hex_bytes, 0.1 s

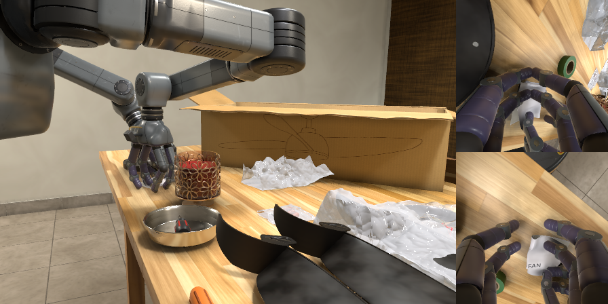R -212 277 1017, -3 100 -3, -84 -1 54, 41, tips 22 -30 176, 22 30 176, -22 31 176, -22 -31 176. L -186 270 1127, 54 80 -27, 67 -60 -43, 0, tips 22 6 176, 22 -7 176, -22 -8 175, -22 5 175. Camera 296, 0 18 98, 100 0 0

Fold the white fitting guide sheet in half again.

800800800800800800BAC800800800800800800800800800800800800800800800800800800FFA800800800800800800800800800800800800
